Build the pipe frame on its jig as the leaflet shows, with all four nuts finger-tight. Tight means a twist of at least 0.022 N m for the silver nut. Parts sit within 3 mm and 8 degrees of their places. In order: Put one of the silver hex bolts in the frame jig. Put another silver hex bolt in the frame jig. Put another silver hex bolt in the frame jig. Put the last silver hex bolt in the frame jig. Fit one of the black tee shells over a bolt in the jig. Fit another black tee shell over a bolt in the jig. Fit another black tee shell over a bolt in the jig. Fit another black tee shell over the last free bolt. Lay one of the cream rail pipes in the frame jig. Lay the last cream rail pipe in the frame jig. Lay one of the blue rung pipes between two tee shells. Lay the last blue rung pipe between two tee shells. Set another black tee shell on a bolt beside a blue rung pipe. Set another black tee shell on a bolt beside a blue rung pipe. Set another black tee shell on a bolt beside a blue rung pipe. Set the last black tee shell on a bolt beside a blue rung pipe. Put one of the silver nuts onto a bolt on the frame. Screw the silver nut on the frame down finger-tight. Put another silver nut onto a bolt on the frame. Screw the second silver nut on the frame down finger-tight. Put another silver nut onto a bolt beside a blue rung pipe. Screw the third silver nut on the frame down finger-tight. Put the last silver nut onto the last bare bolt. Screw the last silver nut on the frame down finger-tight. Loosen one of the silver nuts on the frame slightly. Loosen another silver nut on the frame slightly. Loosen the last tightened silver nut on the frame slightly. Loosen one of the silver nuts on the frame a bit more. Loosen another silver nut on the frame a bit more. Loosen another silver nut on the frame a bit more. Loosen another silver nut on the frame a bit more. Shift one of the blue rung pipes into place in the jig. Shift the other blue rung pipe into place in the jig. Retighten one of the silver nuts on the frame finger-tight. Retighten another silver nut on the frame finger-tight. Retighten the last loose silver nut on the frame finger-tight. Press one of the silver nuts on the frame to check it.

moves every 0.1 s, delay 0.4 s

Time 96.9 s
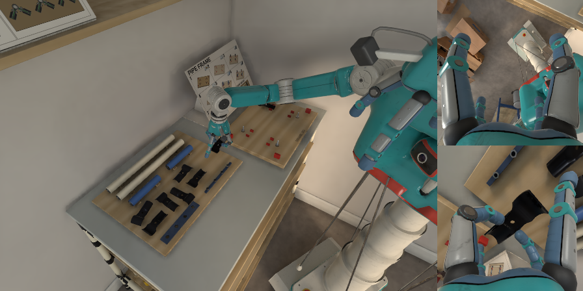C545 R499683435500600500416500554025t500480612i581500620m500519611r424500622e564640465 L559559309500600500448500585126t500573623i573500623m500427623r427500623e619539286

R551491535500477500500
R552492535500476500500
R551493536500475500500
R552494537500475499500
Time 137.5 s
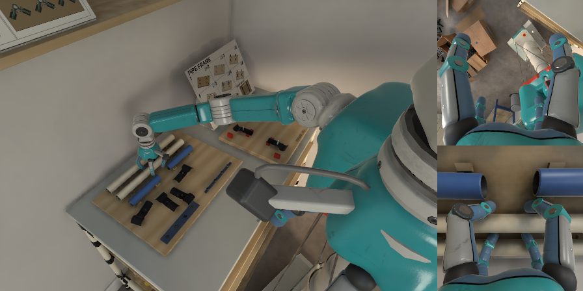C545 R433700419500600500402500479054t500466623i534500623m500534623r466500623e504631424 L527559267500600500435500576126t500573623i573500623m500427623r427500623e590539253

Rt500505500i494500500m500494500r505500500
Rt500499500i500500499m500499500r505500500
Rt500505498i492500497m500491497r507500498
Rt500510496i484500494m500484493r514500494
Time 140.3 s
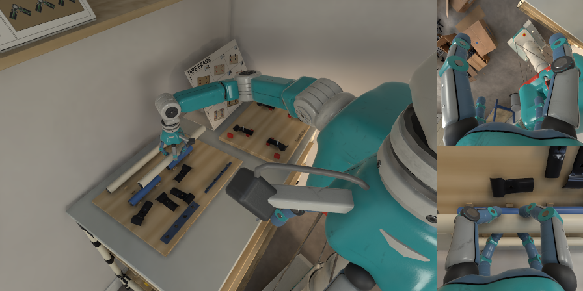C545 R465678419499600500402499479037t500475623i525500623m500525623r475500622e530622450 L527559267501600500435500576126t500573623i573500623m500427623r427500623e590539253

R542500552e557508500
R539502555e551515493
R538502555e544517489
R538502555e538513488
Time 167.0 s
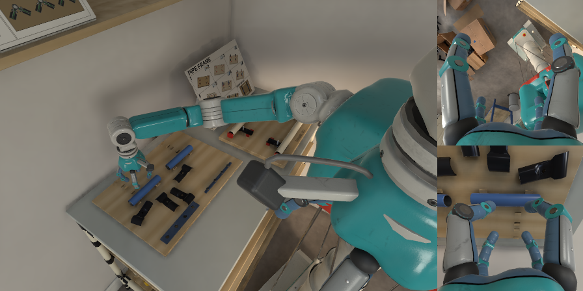C545 R429681391501600501402501478058t500464623i536500623m500536623r464500623e497629419 L529559271501600500435500576126t500573623i573500623m500427623r427500623e592539258

hold
hold
hold
hold
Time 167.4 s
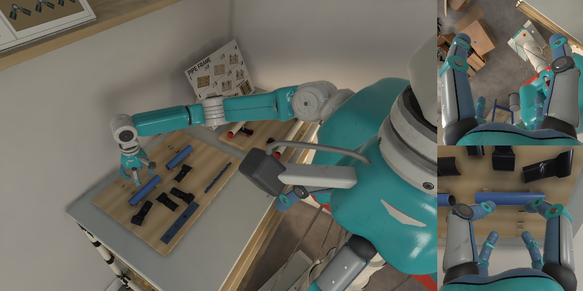C545 R429681391500600500402501479058t500464623i536500623m500536623r464500623e497629419 L528559271501600500435500576126t500573623i573500623m500427623r427500623e591539258

R501512500 L500499500 B500500500
R504525500
R505534500
R504536499
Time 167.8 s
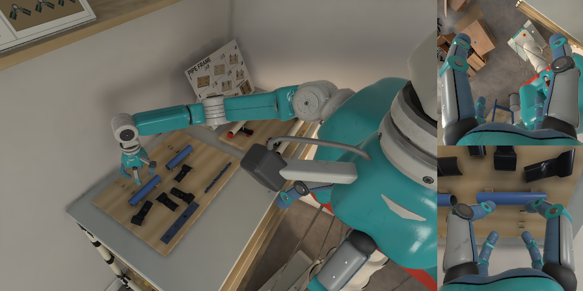C545 R430680392500600500402500479058t500464623i536500623m500536623r464500623e497629419 L529559272500600500435500576126t500573623i573500623m500427623r427500623e592539258

R503529499
R501519500
R501509500
hold
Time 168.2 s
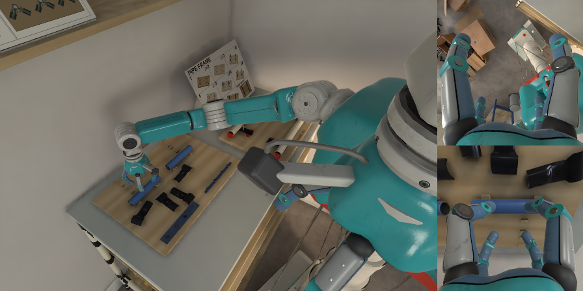C545 R431690392500600500402500479058t500464623i536500623m500536623r464500623e498633417 L529559272500600500435500576126t500573623i573500623m500427623r427500623e592539258

hold
R500498501
hold
Rt500504500i497500500m500496500r504500500
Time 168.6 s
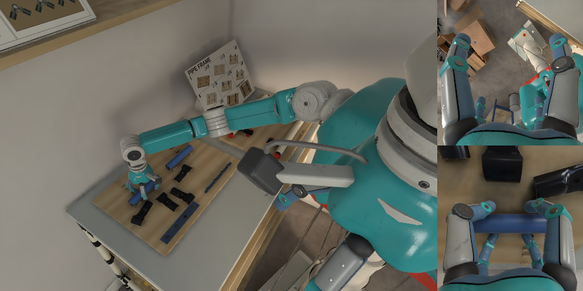C545 R432701391500600500402500479058t500464623i536500623m500536623r464500623e499637415 L529559272500600500435500576126t500573623i573500623m500427623r427500623e592539258

Rt500505500i496500500r505500500
Rt500505500i496500500m500496500r505500500
Rt500505500i496500500m500496500r505500500
Rt500505500i496500500m500496500r505500500
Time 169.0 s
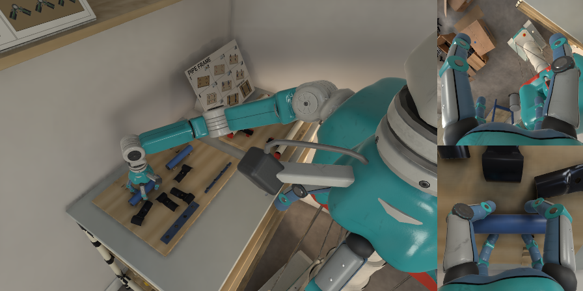C545 R432701392500600500402500479058t500464623i536500623m500536623r464500623e499637415 L529559272500600500435500576126t500573623i573500623m500427623r427500623e592539258

Rt500505500i496500500m500496500r505500500
Rt500505500i496500500m500496500r505500500
Rt500501500i496500500m500496500r501500500
Rt500499499i496500500m500496500
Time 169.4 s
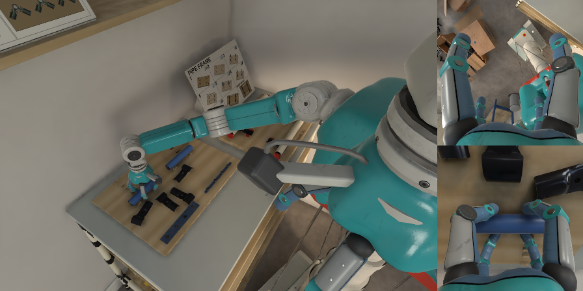C545 R432701392500600500402500479047t500471623i531500623m500531623r470500623e499637415 L529559272500600500435500576126t500573623i573500623m500427623r427500623e592539258

Rt500502499i501500500m500499500r502500499
R501498500t500508498i494500498m500493498r510500497
R501494500t500513496i486500495m500485495r518500494
R500488500t500515494i480500492m500480491r522500491
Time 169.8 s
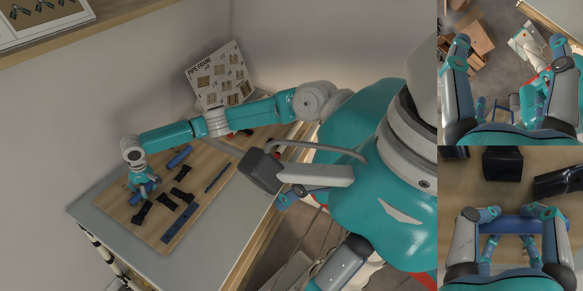C545 R432701392500600500402500479041t500473624i527500623m500528623r472500624e499637415 L529559272500600500435500576126t500573623i573500623m500427623r427500623e592539258

R500480501
R500473501m500482492
R501468501
R501465501i483500493
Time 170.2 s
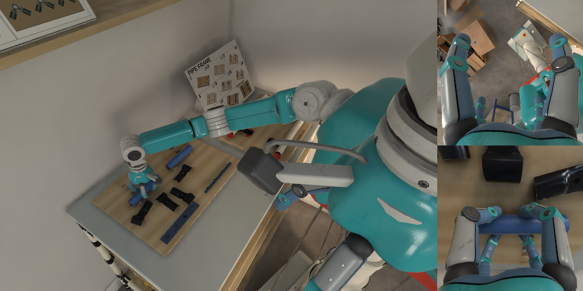C545 R432699391500600500402500479037t500475623i526500622m500526623r474500623e499636415 L529559272500600500435500576126t500573623i573500623m500427623r427500623e592539258

R501470501
R500479500
R500489500
hold
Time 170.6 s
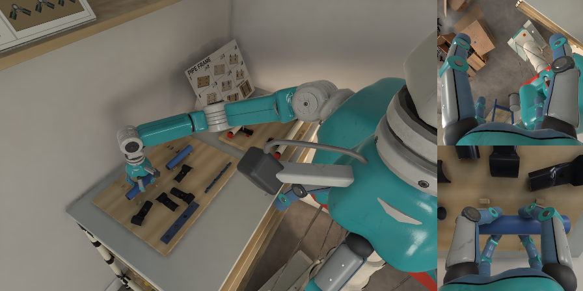C545 R431688392500600500402500479036t500476623i525500622m500525622r475500623e499632419 L529559272500600500435500576126t500573623i573500623m500427623r427500623e592539258

hold
B499500500
B490500495
B476500488
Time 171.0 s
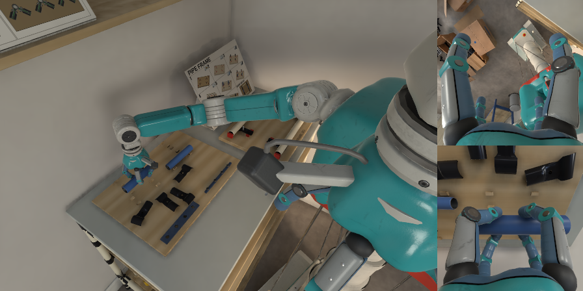C545 R431681392500600500402500479036t500476623i525500622m500525622r475500623e498630420 L529559272500600500435500576126t500573623i573500623m500427623r427500623e592539258

R504496503 B463500484
B456499481
B457499479
R499499500 L498500499 B465498478
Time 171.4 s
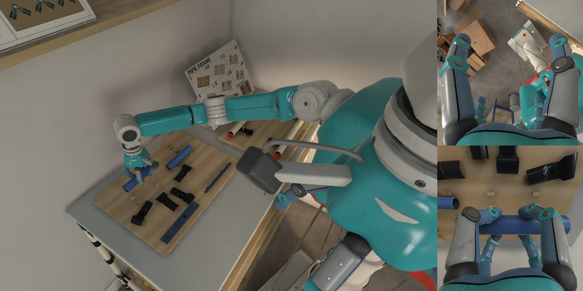C545 R434681396501600501402501481036t500476623i525500622m500525622r475500623e504630426 L529560274501600501436500577126t500573623i573500623m500427623r427500623e594539261

B479498484
R498499498 L498500497
hold
Ri483499493r519499492
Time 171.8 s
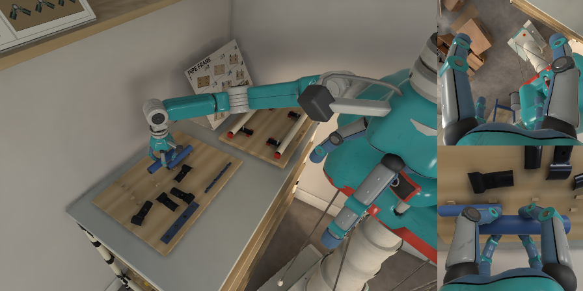C545 R453680416500600500401500485036t500476623i525500622m500525622r475500623e522630441 L543558291500600500440500580126t500573623i573500623m500427623r427500623e605539273

Ri484499493m500484493r517499492 L502497502
Rt500509497i484499493m500484493r514499494
hold
hold
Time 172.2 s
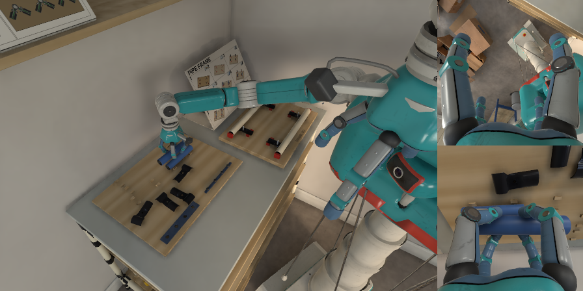C545 R456681421500600500401501487031t500479621i523500622m500523622r479500622e525630444 L543559293501600500442500581126t500573623i573500623m500427623r427500623e605539274

hold
hold
hold
R514497506500506500500 B500500500
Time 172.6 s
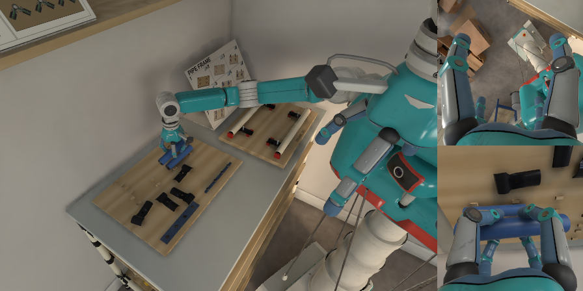C545 R457681422500600500401500487031t500479622i523500622m500523622r479500622e525630444 L544559294500600500442500581126t500573623i573500623m500427623r427500623e605539275

R528496513500513500500 L500499500
R543493521500520500500
R555491526500526500500
R560492528500528500500
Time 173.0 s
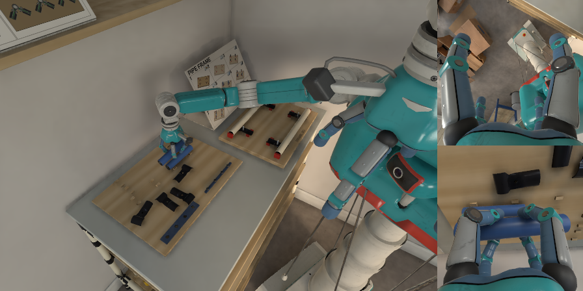C545 R457681422500600500401500489030t500479622i523500622m500523622r479500622e527630446 L544559294500600500442500581126t500573623i573500623m500427623r427500623e605539275

R561493528500529500500e556497538
R562494527500530500500e559495533
R562496528500529499500e561493527
R562499528499529499500i483500492m501484493e563491522
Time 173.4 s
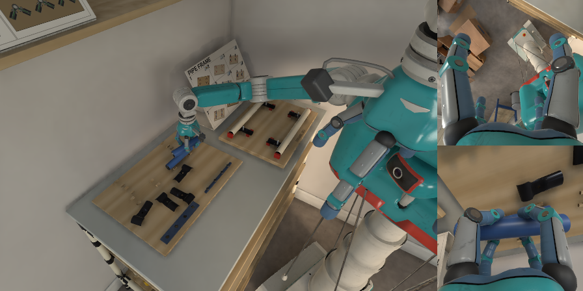C545 R477678432500600500402500522030t500479622i523500622m500523622r479500622e546633463 L544559294500600500442500581126t500573623i573500623m500427623r427500623e604539275

R561502527500529500500m501484493e566495514
R561504526500529500500m501483493
R561506527500529499500m502483493
R559506527500528499500m502483493e568506486
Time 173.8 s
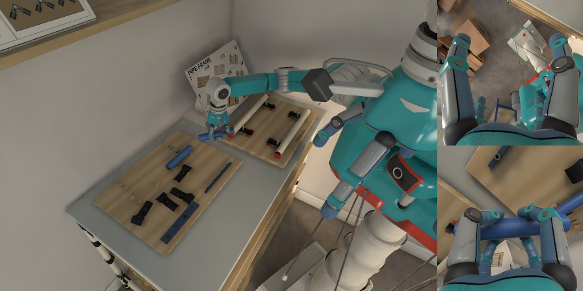C545 R504677445500600500421500562030t500479622i523500622m500523622r479500622e573630476 L544559294501600500442500581126t500573623i573500623m500427623r427500623e604539275

R554506525500526500500m502483493e562506480
R538511518500518500500m502483493
R520515509500509499500m502483493
R508510503m502483492
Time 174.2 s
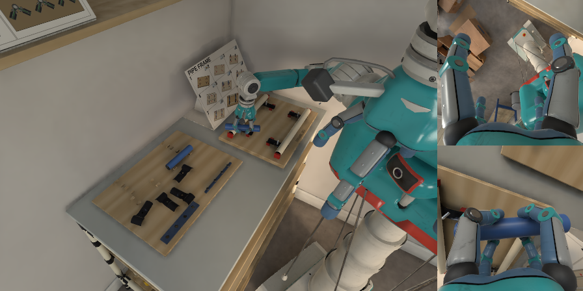C545 R531680457500600500456500590030t500480622i523500621m500523622r479500622e604631475 L544559294500600500442500581126t500573623i573500623m500427623r427500623e604539275

R502502501501501500500m502483492
R500498500m502483492
R500498500500500500500m502484492
R500499500t500507497i486500494m502486494r512500495
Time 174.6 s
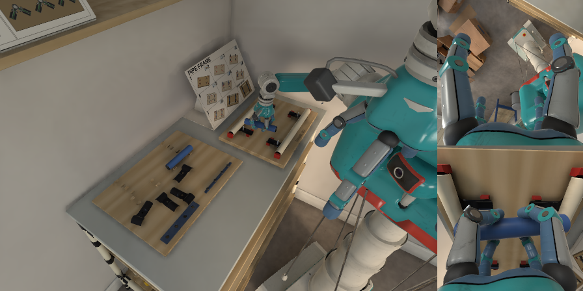C545 R545685464500600500478500597030t500480622i523500621m500523622r479500622e617632470 L544559294500600500442500581126t500573623i573500623m500427623r427500623e605539275

R500503499501500502500t500506498i488500495m502488495r510500496
R500507499503500504500t500505498i489500496m502489496r508500497
R501510500504500505500t500504498i490500496m502490496r506501497e511509489
R502512500504500506500i491501497m502491497r506501498e512513484
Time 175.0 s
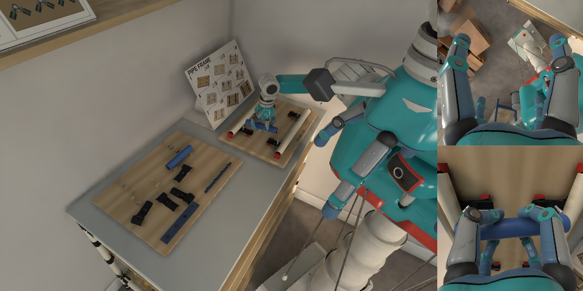C545 R545686464500600500478500598030t500480622i523500621m500523621r479500622e617632470 L544559294500600500442500581126t500573623i573500623m500427623r427500623e605539275

R501515499503501505500t500503499i492501497m502492497r505501498e510518480
R501517499502500503500i492501497m502492497r505501498e506516483
R501515500501500502500i492501497m503492497r505501498e503509491
R501511500t500503499i492501497m503492497r504501499e501505495
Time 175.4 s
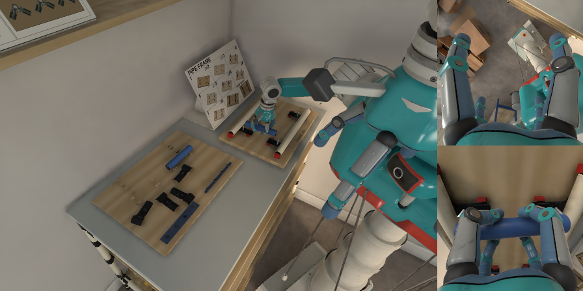C545 R545690464494600505478494597031t500479622i523500622m500524622r478500622e621636465 L544559294500600500442500581126t500573623i573500623m500427623r427500623e605539275

R501505500i492501497m503492497r504501499
R500500500i492501497m503493497r504501499
Ri493501497m503493497r504501498
Ri493501497m503493497r504501498
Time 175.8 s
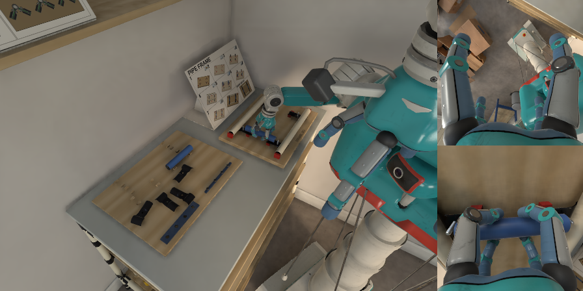C545 R545697464489599507479491597032t500479622i524500622m500524622r478500622e623641460 L544559294500600500442500581126t500573623i573500623m500427623r427500623e604539275

Rt500502499i494501498m502494498r503501499
Rt500501500i498500500m501498500r501500500
Rt500499500i501500500m500501500r499500500
Rt500498500i502500500m500502500r498500500
Rt500496500i503500500m500503500r497500500
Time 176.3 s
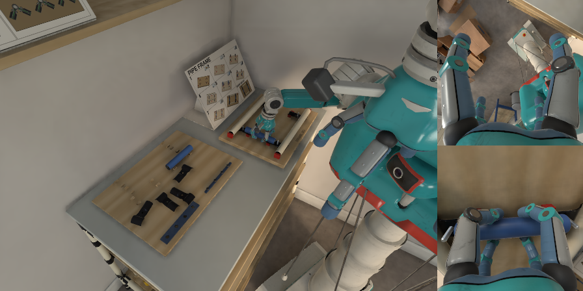C545 R545698464489599507479491597032t500478622i524500622m500524622r478500622e623642460 L544559294500600500442500581126t500573623i573500623m500427623r427500623e605539275

Rt500495500i504500500m500504500r495500500
Rt500489500i511500500m500511500r489500500
Ri512500500m500511500r488500500
Rt500492501i508500501m500507501
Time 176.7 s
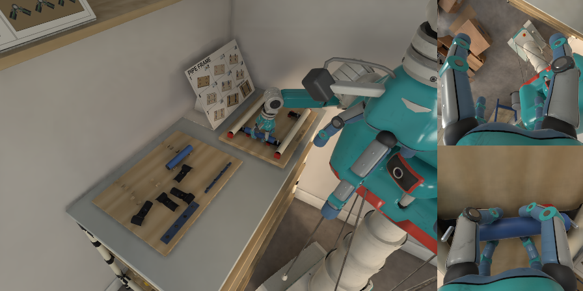C545 R545698464489599507479491597037t500476622i527500622m500527622r476500622e623641460 L544559294500600500442500581126t500573623i573500623m500427623r427500623e605539275

Ri501500501m500501501r494500501
R501497500499500499500r496500501
R500488500498500498500
R499477500498500496500r500500501
